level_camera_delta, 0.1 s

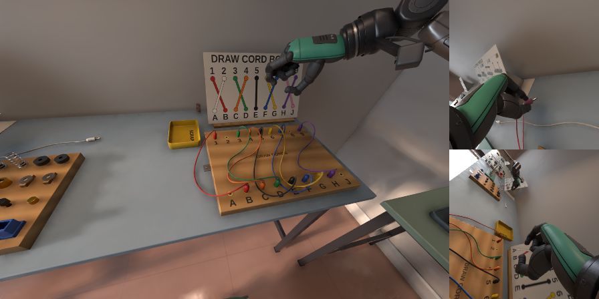R 141 138 374, -28 91 30, -94 -33 11, 13, tips 17 27 107, 17 67 107, 7 44 74, -10 40 66, -21 39 60. L -620 236 347, -21 95 21, 76 29 -58, 1, tips 14 -35 125, 16 -56 126, 6 -45 62, -10 -43 56, -22 -42 51. Base. Camera 1166, 4 68 73, 100 -6 0

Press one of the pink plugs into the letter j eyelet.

R513460476518487501501t500499500i500500500m500499499r500500500l500500500 L499458499510522510499t501485496i503515495m500500500r500500500l500500500 B500500500
